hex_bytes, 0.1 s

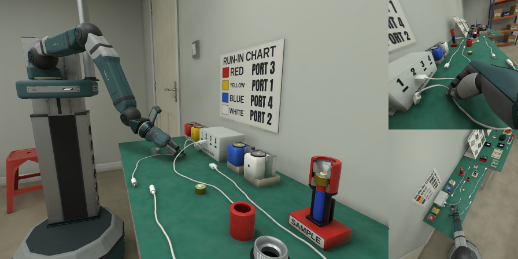R -48 239 739, 73 64 21, 28 0 -96, 0, tips 15 39 125, 16 52 126, 7 43 74. Base. Camera 1060, 0 21 98, 100 1 0

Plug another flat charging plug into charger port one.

8167B879D8277807D7FFF80181C7F28007EB7F3800800800800800800
